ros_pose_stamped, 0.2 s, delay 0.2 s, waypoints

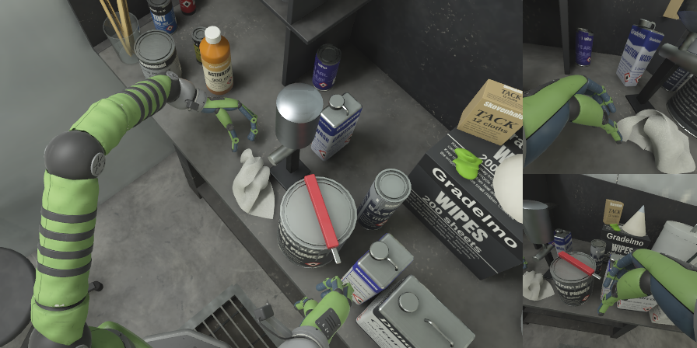R 495 -37 301, 12 31 -94, 98 -16 8, 35, tips 15 16 147, 24 66 144, 6 66 143. L 677 405 40, -6 -71 -71, -100 8 0, 41, tips 14 -13 147, 23 -68 144, 6 -69 144. Camera 344 -68 1182, 25 29 -92, 77 -64 0
right_pose: {position: {x: 0.4945, y: -0.0374, z: 0.3011}, orientation: {x: -0.746, y: -0.644, z: -0.150, w: 0.078}}
right_gripper: {position: 0.0353}
right_thumb: {thumb_x: 0.0151, thumb_y: 0.0156, thumb_z: 0.1466}
right_index: {index_x: 0.0236, index_y: 0.0658, index_z: 0.1436}
right_middle: {middle_x: 0.0060, middle_y: 0.0661, middle_z: 0.1434}
left_pose: {position: {x: 0.6773, y: 0.4047, z: 0.0402}, orientation: {x: 0.625, y: -0.680, z: 0.261, w: 0.282}}
left_gripper: {position: 0.0408}
left_thumb: {thumb_x: 0.0144, thumb_y: -0.0128, thumb_z: 0.1465}
left_index: {index_x: 0.0234, index_y: -0.0683, index_z: 0.1439}
left_middle: {middle_x: 0.0058, middle_y: -0.0688, middle_z: 0.1438}

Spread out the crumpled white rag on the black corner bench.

right_pose: {position: {x: 0.4943, y: -0.0383, z: 0.3011}, orientation: {x: -0.746, y: -0.644, z: -0.150, w: 0.079}}
right_gripper: {position: 0.0355}
right_thumb: {thumb_x: 0.0151, thumb_y: 0.0153, thumb_z: 0.1466}
right_index: {index_x: 0.0239, index_y: 0.0653, index_z: 0.1435}
right_middle: {middle_x: 0.0060, middle_y: 0.0663, middle_z: 0.1435}
left_pose: {position: {x: 0.6767, y: 0.3884, z: 0.0243}, orientation: {x: 0.624, y: -0.681, z: 0.260, w: 0.282}}
left_gripper: {position: 0.0416}
left_thumb: {thumb_x: 0.0145, thumb_y: -0.0127, thumb_z: 0.1465}
left_index: {index_x: 0.0234, index_y: -0.0689, index_z: 0.1440}
left_middle: {middle_x: 0.0058, middle_y: -0.0689, middle_z: 0.1438}
